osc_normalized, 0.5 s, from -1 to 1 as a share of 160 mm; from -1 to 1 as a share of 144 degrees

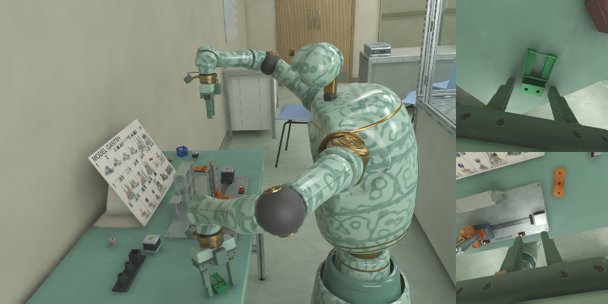R 541 -241 299, 1 1 -100, 0 -100 -1, 33. L 425 365 11, -13 16 -98, -76 -65 0, 60. Base. Camera 234 1140 704, 17 -91 -37, -99 -15 -8

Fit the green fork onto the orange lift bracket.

[0.000, 0.000, 0.000, 0.000, 0.000, 0.000, 0.41, -0.002, 0.002, 0.022, -0.003, 0.001, 0.000, 0.49, 0.000, 0.000, 0.000]
